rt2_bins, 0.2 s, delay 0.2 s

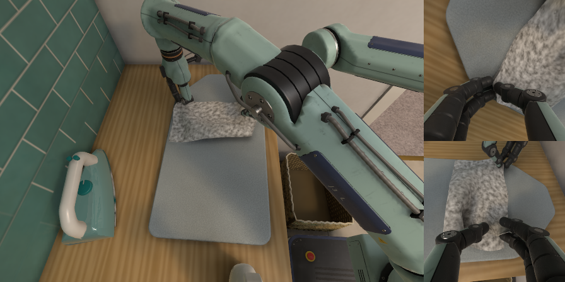R 554 512 60, 10 54 -84, 99 -10 5, 20, tips 0 -22 176, 15 19 178, -15 21 178. L 591 730 50, 0 0 -100, -83 -56 0, 0, tips 0 10 174, 15 -11 177, -15 -8 176. Camera 97 571 604, 51 7 -86, 6 -100 -5

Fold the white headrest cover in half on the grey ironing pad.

0 129 128 127 128 128 128 248 128 130 128 128 125 128 128 126 128 128 128 128 128 128 128 255 128 128 128 128 128 128 128 128 128
